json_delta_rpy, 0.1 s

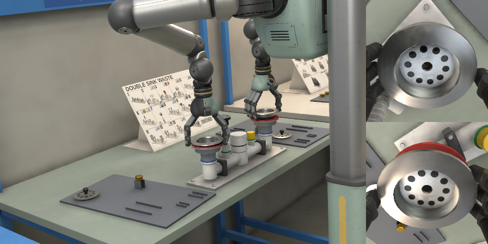R 336 -209 164, 5 -6 -100, 43 90 -3, 102, tips 0 -62 145, 23 52 147, 0 57 146, -23 54 147. L 337 140 150, 0 0 -100, 74 67 0, 106, tips 0 63 145, 23 -56 147, 0 -60 146, -23 -55 147. Base. Camera -706 1397 641, 65 -72 -25, -75 -65 -9

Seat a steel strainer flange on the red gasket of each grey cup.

{"right": {"position": {"x": -0.5, "y": -0.1, "z": -3.9}, "grip": 0.68, "middle": {"middle_x": 0.0, "middle_y": 0.8, "middle_z": -1.0}, "ring": {"ring_x": 0.0, "ring_y": 1.0, "ring_z": -0.1}}, "left": {"position": {"x": 0.0, "y": -0.1, "z": 0.5}, "grip": 0.85, "thumb": {"thumb_x": 0.0, "thumb_y": 1.5, "thumb_z": -0.3}, "index": {"index_x": 0.0, "index_y": -1.8, "index_z": 0.0}, "middle": {"middle_x": 0.0, "middle_y": -1.2, "middle_z": -0.1}, "ring": {"ring_x": 0.0, "ring_y": -1.8, "ring_z": 0.0}}}
